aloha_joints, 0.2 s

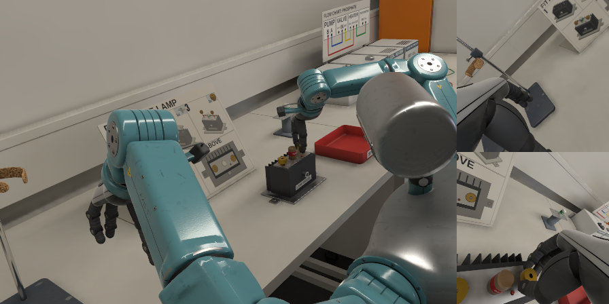R joints 152 44 -116 106 85 -95 97, 570 -283 108, 0 0 -100, 71 -70 0, 16, tips 16 32 124, 23 62 124, 5 63 124. L joints 38 119 18 107 117 -82 23, 429 398 232, 0 0 -100, -100 0 0, 96, tips 15 12 123, 21 -106 124, 4 -106 125. Torso joints 140. Base. Camera -86 704 603, 64 -67 -39, -75 -65 -10
[0.666, 2.083, 0.306, 1.862, 2.041, -1.423, 0.407, 1.00, 0.015, 0.012, 0.123, 0.021, -0.106, 0.124, 0.004, -0.106, 0.125, 2.647, 0.771, -2.017, 1.842, 1.477, -1.657, 1.692, 0.16, 0.016, 0.032, 0.124, 0.023, 0.062, 0.124, 0.005, 0.063, 0.124, 0.140, 0.000, 0.000, 0.000]

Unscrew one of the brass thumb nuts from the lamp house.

[0.664, 2.084, 0.306, 1.861, 2.040, -1.422, 0.407, 1.00, 0.015, 0.012, 0.123, 0.021, -0.106, 0.124, 0.004, -0.106, 0.125, 2.620, 0.956, -1.937, 1.917, 1.449, -1.435, 1.193, 0.01, 0.018, 0.054, 0.116, 0.022, 0.053, 0.122, 0.005, 0.055, 0.121, 0.140, 0.000, 0.000, 0.000]
